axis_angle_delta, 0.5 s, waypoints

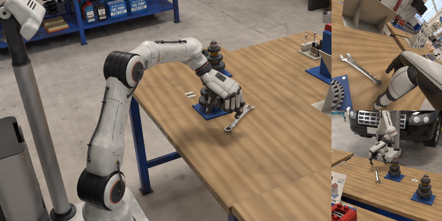R 644 256 83, 0 2 -100, 63 -78 -1, 75, tips 21 -12 176, 22 108 178, 9 62 105, -14 57 93, -30 56 84. Base. Camera -118 -1071 998, 31 81 -50, 91 -41 -10

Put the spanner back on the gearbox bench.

position: -0.2 -1.1 -3.5; rotation: -0.18 0.03 -0.98 6.2; gripper: 6.1; thumb: 0.0 1.3 0.0; index: -0.1 -0.7 0.0; middle: 0.0 0.0 0.0; ring: 0.0 0.0 0.1; little: 0.0 0.0 0.1
base: 0.0 0.0 0.0
